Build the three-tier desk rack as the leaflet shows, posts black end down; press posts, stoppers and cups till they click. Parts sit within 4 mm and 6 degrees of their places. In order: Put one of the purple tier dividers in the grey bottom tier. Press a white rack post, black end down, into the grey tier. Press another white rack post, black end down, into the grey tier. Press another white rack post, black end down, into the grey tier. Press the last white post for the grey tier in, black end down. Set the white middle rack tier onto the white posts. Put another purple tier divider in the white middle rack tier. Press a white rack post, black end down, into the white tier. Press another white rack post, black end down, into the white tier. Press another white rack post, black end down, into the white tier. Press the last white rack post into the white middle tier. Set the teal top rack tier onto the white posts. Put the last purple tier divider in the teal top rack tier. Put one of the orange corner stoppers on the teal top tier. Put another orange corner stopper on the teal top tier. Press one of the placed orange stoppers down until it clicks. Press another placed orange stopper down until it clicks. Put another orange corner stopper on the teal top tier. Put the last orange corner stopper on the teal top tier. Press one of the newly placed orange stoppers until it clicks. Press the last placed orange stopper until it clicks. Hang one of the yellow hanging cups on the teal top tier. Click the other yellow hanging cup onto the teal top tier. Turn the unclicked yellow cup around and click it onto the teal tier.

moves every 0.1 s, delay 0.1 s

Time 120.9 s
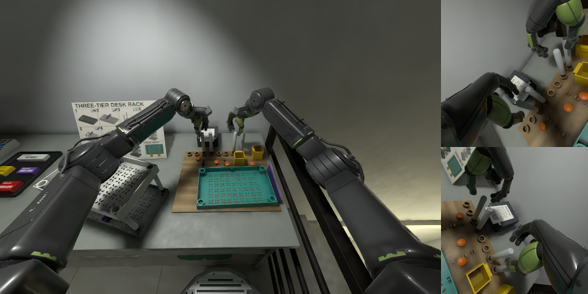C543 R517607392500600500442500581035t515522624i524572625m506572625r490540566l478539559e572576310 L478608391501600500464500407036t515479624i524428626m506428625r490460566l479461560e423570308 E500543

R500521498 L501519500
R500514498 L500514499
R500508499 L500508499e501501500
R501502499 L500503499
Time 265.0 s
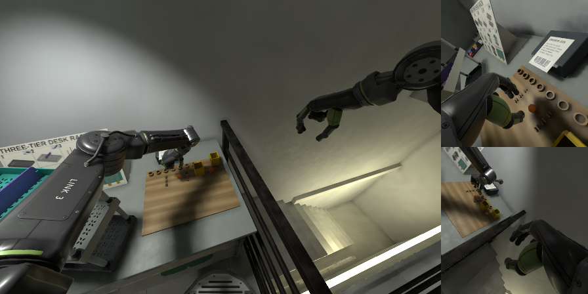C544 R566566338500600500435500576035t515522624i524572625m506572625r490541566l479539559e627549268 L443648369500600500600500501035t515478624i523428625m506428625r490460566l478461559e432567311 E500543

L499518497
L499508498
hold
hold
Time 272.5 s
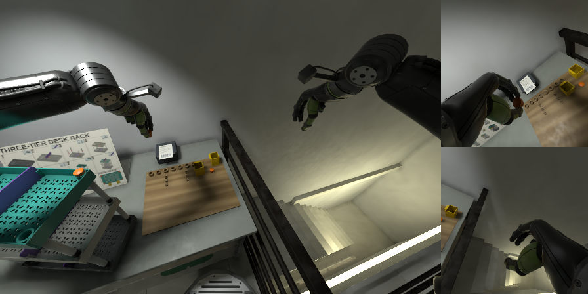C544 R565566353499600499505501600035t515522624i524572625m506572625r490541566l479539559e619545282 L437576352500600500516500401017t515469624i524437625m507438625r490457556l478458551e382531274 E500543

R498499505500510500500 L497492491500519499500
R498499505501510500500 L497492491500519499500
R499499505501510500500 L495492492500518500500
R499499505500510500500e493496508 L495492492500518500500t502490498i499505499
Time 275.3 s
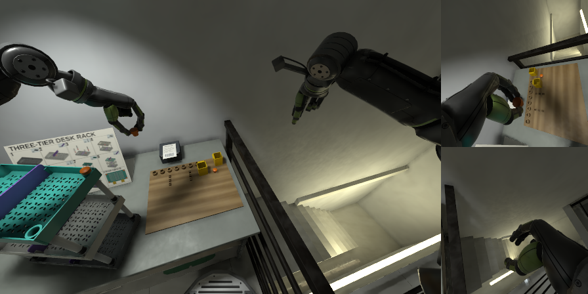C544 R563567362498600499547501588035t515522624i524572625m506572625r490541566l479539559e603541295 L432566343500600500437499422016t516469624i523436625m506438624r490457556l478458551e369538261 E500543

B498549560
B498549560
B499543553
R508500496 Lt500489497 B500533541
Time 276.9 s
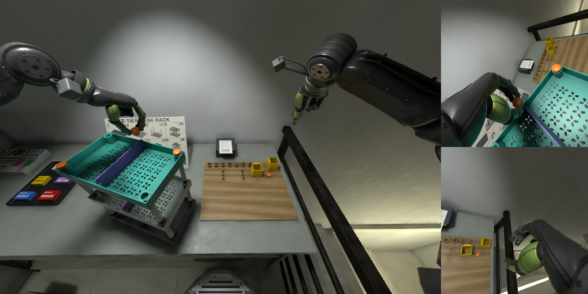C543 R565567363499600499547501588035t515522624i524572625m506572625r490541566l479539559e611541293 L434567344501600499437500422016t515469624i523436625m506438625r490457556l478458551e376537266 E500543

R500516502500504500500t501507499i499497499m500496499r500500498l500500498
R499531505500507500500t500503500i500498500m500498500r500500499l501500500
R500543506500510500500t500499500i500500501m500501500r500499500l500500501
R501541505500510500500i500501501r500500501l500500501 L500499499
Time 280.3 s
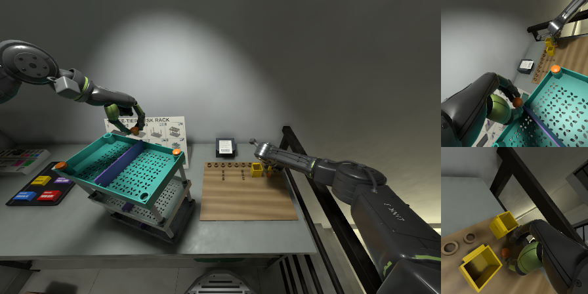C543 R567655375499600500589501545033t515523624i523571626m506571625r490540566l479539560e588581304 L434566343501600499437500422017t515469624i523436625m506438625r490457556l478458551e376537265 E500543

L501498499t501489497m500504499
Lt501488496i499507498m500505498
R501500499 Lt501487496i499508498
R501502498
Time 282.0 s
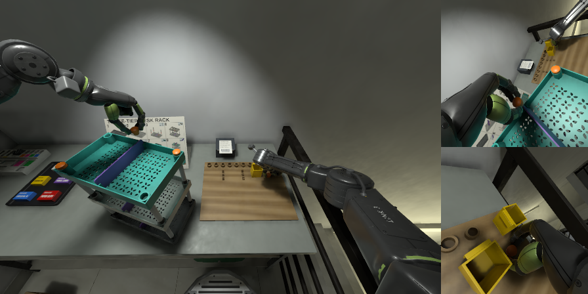C543 R567664374500600500589500545028t515525624i524567625m506568625r490540566l479539560e584585303 L434566343501600500437500422016t515469624i524436625m506438625r490457556l478458551e376537265 E500543

Rt500503500i500496500m500495500
Rt500503500m500496500 Lt501491497
Rt500503500
R501498499m500499499 Lt501490497
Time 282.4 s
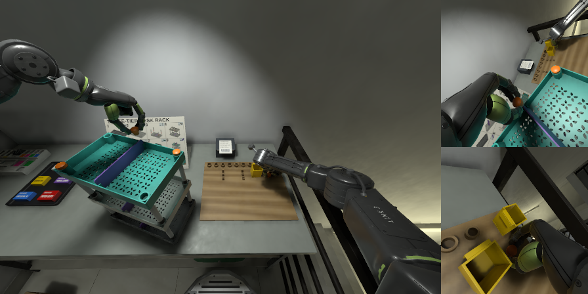C543 R567664374500600500589500545020t515528624i524563625m506563625r490540566l479539560e584585303 L434566343501600499437500422017t515469624i524436625m506438625r490457556l478458551e376537265 E500543

R501495499t501514496i499493498m500494497r500500498l500500498 Lt501488497i499507498m500504498
R501487499t502524492i498488496m500489495r500500497l501500497 Lt501487497m500505498
R501477499i498488496r500500497
R500467499t502521493i498487496m500489496r500500497l501501497
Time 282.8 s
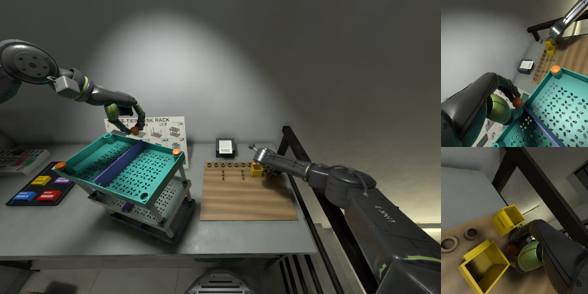C543 R567661374500600500589500545016t515531624i524562625m506562624r490540564l479539557e587583303 L434566343501600499437500422016t515469624i524436625m506438625r490457556l478458551e376537265 E500543

R499459498t502519494i498488497m499490497r500500497e513479501 Lt501489496m500504498
R498455496500497500500t502517494i498489497m499491497r500500497l500500498e514476502 L502498500
R496458494500493500500t501515495i499491497m500493497r500500497l500500498e515477500 L503498503t501490497i499506498
R493463492500489500500t501512497i499493498m500495498l500500498e515483497 L505499505t502489497
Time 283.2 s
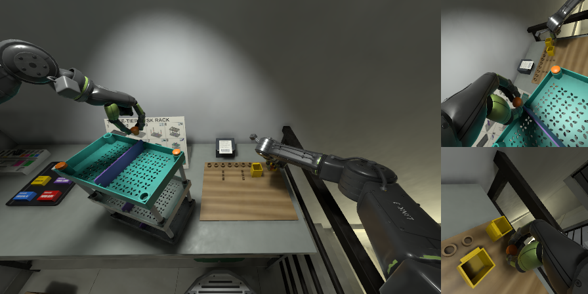C543 R566643374500600501588500548016t515530624i523561626m506561625r490540560l479540555e594574303 L434566344501600499437500422016t515469624i524436625m506438625r490457556l478458551e377537266 E500543

R492466490499486501500t501510497i499494498m500496498r500501497l500501498e517484494 L506499506t502487496i498508498m500505498
R492468489499483501500t501509497i499495498l500501498 L507499506499500500500t502486496
R491469488500482500500t501509498m500497499 L508499507
R490470488500482500500r499501499l500501499 L507499508499499500500
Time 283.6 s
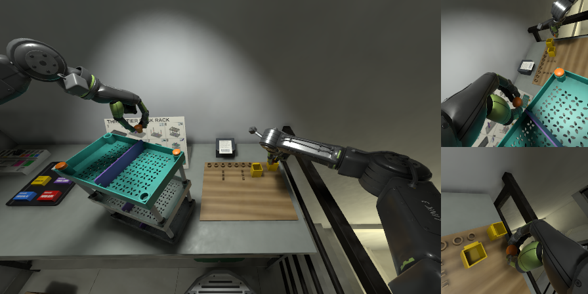C543 R562629369499600500575500566017t515529624i524561625m506561625r490541557l478541552e601567300 L437566347501600498437499422016t515469624i523436625m506438624r490457556l478458551e379535270 E500543

R490470488500482500500t501512497i499494498m500496498 L507499508
R490470488500482500500m500495498r499501499 L507499507t501487496
R489469488500482500500r500502499e513482492 L508499506
R489469488499482500500e512483492 L508499506499499500500
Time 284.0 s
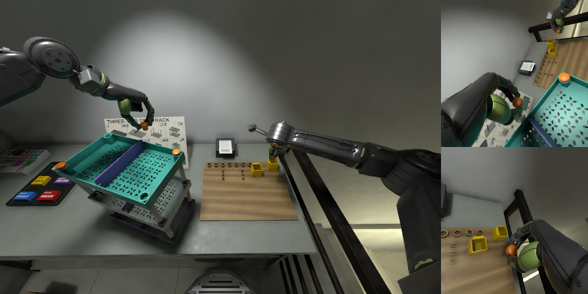C543 R557616364500600500554500584017t515529624i524561625m506561625r490542556l478542551e607560297 L439566351501600497438499422016t515468624i523436625m506438624r490457556l478458551e381534274 E500543

R489470488499482500500e509487493 L508499506
R490470489500482501500e509488492 L507499507e505497506
R491470489500482501500 L507500507499500500500
R491470487500482500500 L507499507
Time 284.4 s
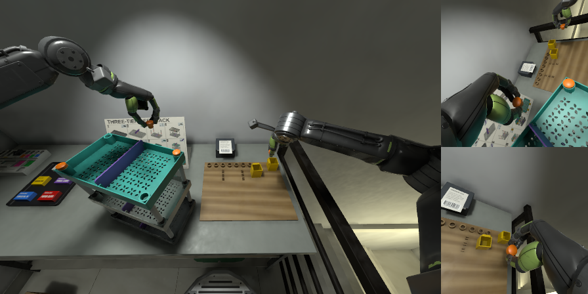C543 R553603360500600500529500596017t515530624i524561625m506561625r490543556l478542551e612555293 L442567354501600496439498421016t515469624i523436625m506438624r490457556l478458551e384533278 E500543

R491469487500482500500 L507498506
R490472488500482500500 L507498506500499500500
R489476488500482500500 L507498507499499500500
R488481487499482501500 L507499507t501488497i499508498
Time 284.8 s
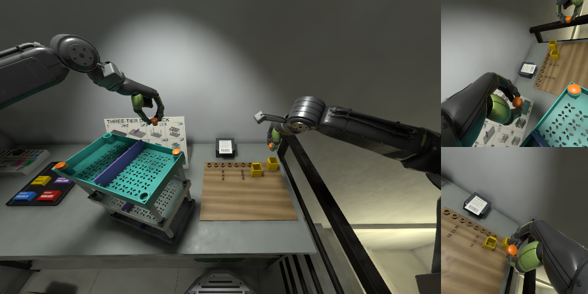C543 R548591354500600500502500600017t515530624i524561625m506561625r490543556l478542551e615551290 L445566358501600495439496421016t515468624i523436625m506438624r490457556l478458551e387532282 E500543

R489484487500482501500 L508500507
R489486488500482500500 L507500507499500500500
R489486488500482500500e502494497 L507499506i499507498m500504499
R489486487500482500500e502494497 L507499506500499500500
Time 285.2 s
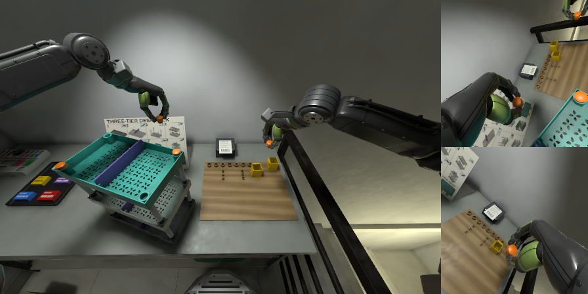C543 R543584349500600500474500597017t515530624i524561625m506561625r490543556l478542551e616548288 L448567361501600493439495421016t515469624i523436625m506438624r490457556l478458551e390531285 E500543

R490485487500482500500e501496498 L506500507500499500500t501490497
R490486487500482501500e501497498 L506500507i499506498
R490487487500482501500 L506500507499500500500t501491497m501503498
R489487487500482500500 L507499507
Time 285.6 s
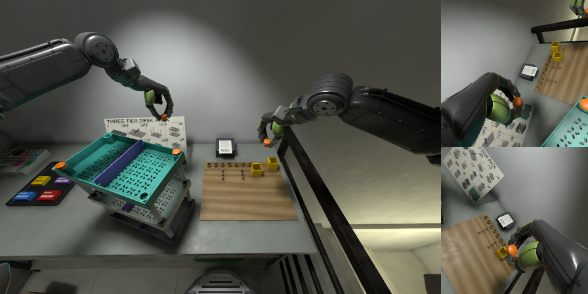C543 R538578344500600500449500586017t515530624i524561625m506561625r490543556l478542551e618547286 L451567365501600492440494420017t515469624i523436625m506438625r490457556l478458551e394530289 E500543

R489487487499482500500 L507500507499499500500m500503499
R489486488499482500500 L506500507t501488497i499507498m500504499
R489486488500482500500 L506500507t501486496i499508498m500505498
R489486487500482500500 L505499507500500500500
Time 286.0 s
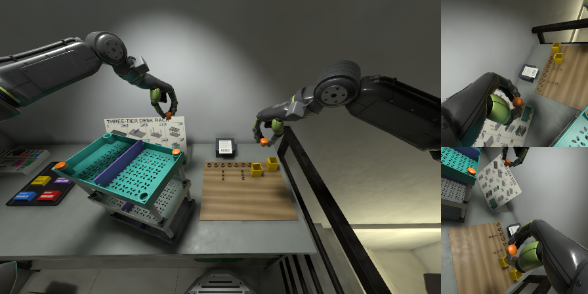C543 R534573338500600500427500569017t515530624i524561625m506561625r490543556l478542551e616546288 L454567369501600490440493420017t515469624i524436625m506438625r490457556l478458551e398530292 E500543

R489487488500483500500 L506499506499500500500t502487497
R491489491500486501500t502511497i498493498m500496499 L505499505t502488497
R493492494500490501500 L504499503
R496495495500493500500 L502499501t501489497i499507498m500504499
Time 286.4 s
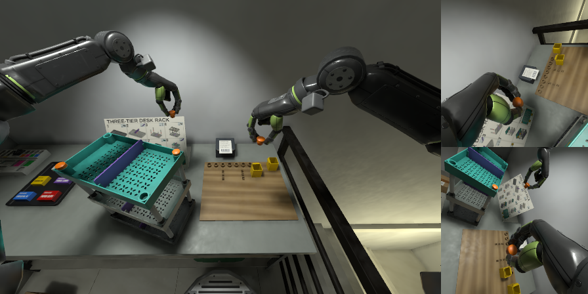C543 R529568334500600500413500550017t515530624i524561625m506561625r490543556l478542551e614546290 L456567372501599489440492420016t515469624i524436625m507438624r490457556l478458551e401530295 E500543

R498497497 Lt501490497i499506498
hold
Rt501510497i499493498m500497499 Lt501491497
Lt501491498m499503499
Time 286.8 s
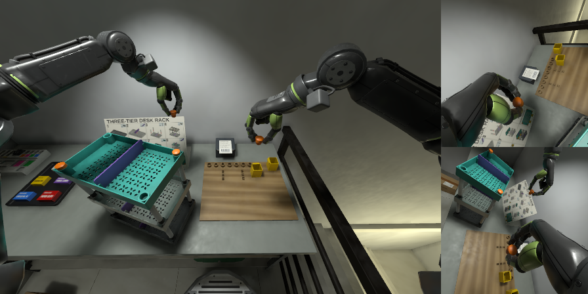C543 R529567334500600500411500546017t516530624i523562625m506561625r490543556l478542551e614545290 L456567372501599489440492420017t515469624i524436625m507438625r490457556l478458551e401530295 E500543

hold
hold
hold
L499499498
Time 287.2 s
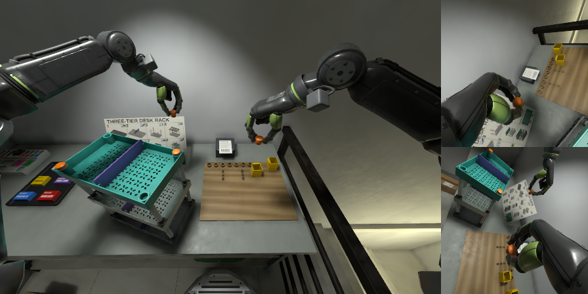C543 R529567334500600500411500546017t516530624i524562625m506561625r490543556l478542551e614545290 L456567372501599490441492420017t515469624i524437625m506438625r490457556l478458551e401530295 E500543

hold
Li499505499
Lt501492498
L500499499
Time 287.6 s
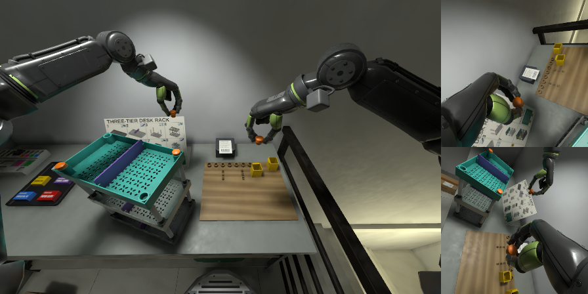C543 R529567334500600500411500546017t516530624i524562625m506561625r490543556l478542551e614545290 L456567372501599490440492420017t515469624i524436625m506438625r490457556l478458551e401530295 E500543

B499503499
Lt501493498 B496510496
B493519491
L496498497500500500500m501502499 B490527488
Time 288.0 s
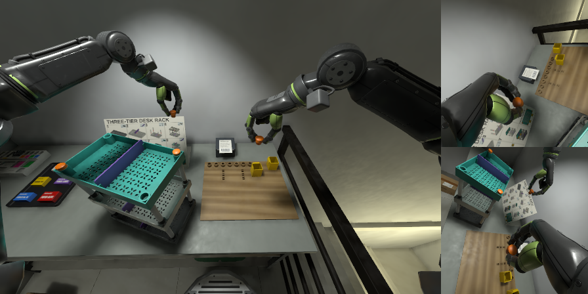C544 R528568333499600500411500546017t516530624i524562625m506561625r490543556l478542551e612545290 L456567372501599489440492420017t515469624i524436625m506438625r490457556l478458551e399530294 E500543

B487535485
L496499498 B484542482
B482548478
B481552476
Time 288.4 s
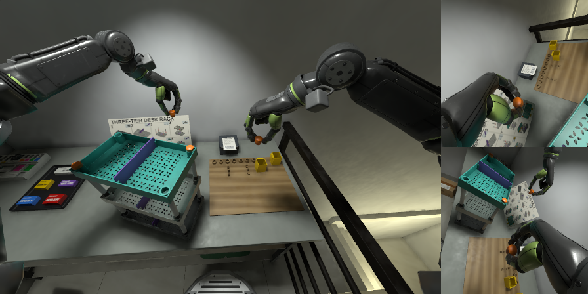C543 R528567333500600500411500546017t516530624i524562625m506561625r490543556l478542551e613545291 L456567372501599489441492420017t515469624i524436625m507438625r490457556l478458551e400530294 E500543

R500499499 B480557474
Lt502492498m499503499 B478560473
B477563472
B477564471
